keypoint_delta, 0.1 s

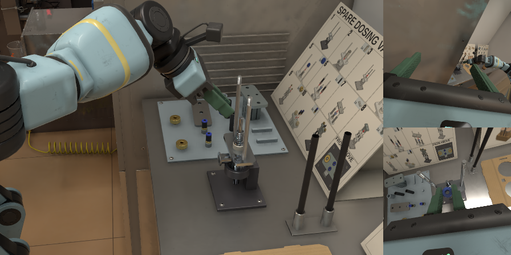R 66 444 722, 66 74 10, 15 0 -99, 20. L -337 100 1235, 90 14 -40, -40 -7 -92, 110. Base. Camera 646, 1 56 83, 100 -2 0

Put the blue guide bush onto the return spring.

R507500501504500479497500519 L499500500499499499499499499 B500500500
